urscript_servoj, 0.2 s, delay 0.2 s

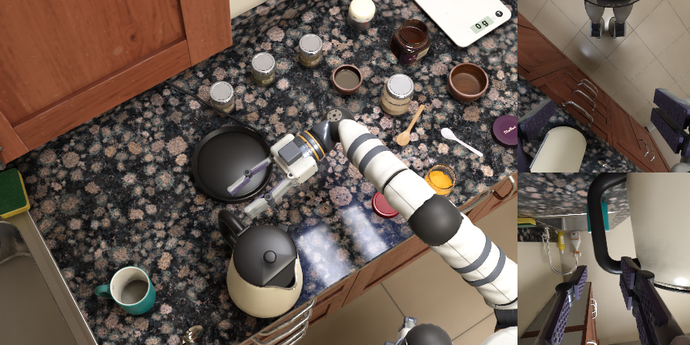R joints 154 9 -41 66 105 -91 -103, 611 -282 179, 63 76 -16, -76 65 8, 46. L joints 170 4 86 74 -34 -105 76, 280 -28 204, 0 0 -100, 0 100 0, 120. Torso joints 380. Camera 473 174 1434, 9 -38 -92, -97 -23 0
servoj([2.6946, 0.1531, -0.7210, 1.1578, 1.8378, -1.5890, -1.8053]) # right
rq_move(158) # right
servoj([2.9594, 0.0769, 1.5017, 1.2961, -0.5941, -1.8263, 1.3197]) # left
rq_move(0) # left
set_torso([0.380])

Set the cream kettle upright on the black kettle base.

servoj([2.6279, 0.2366, -0.6253, 1.0769, 1.9041, -1.6331, -1.8397]) # right
servoj([2.9598, 0.0771, 1.5018, 1.2961, -0.5934, -1.8274, 1.3199]) # left
